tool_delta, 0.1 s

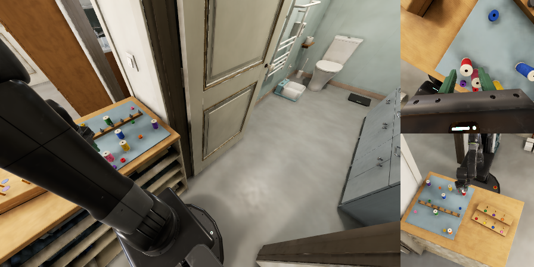R -456 495 320, 0 100 0, 5 0 100, 47. Base. Head -45 48. Camera 576, 0 74 67, 100 0 0

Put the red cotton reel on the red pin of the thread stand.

R500499515500499500500 B500500500
